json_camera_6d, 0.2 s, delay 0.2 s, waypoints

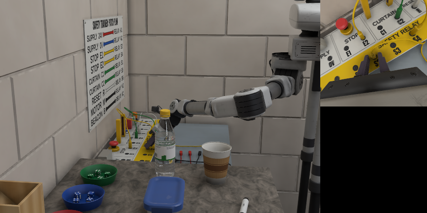R -46 162 1700, -55 69 47, 46 -22 86, 25. Base. Camera 641, 0 -97 -25
{"arm": {"position": [-0.046, 0.162, 1.700], "rotation": [-0.695, -0.690, 0.200, 0.465, -0.219, 0.858], "gripper": 0.025}, "base": [0.000, 0.000, 0.000]}

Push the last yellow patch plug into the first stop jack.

{"arm": {"position": [-0.026, 0.143, 1.695], "rotation": [-0.691, -0.695, 0.198, 0.464, -0.217, 0.859], "gripper": 0.025}, "base": [0.000, 0.000, 0.000]}
